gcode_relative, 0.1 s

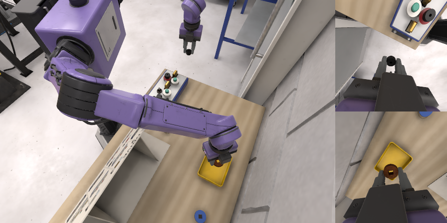R 601 -415 921, 15 -5 -99, -90 -42 -12, 39. L 459 90 967, 0 0 -100, -99 10 0, 26. Base. Camera 461 -618 1549, -9 51 -85, 99 13 -2

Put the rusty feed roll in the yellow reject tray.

T1 G91 G1 X0.4 Y-0.6 Z-5.3 A0.0 B0.0 C0.0 S0.4
T2 G91 G1 X0.0 Y0.0 Z0.0 A0.0 B0.0 C0.0 S0.0
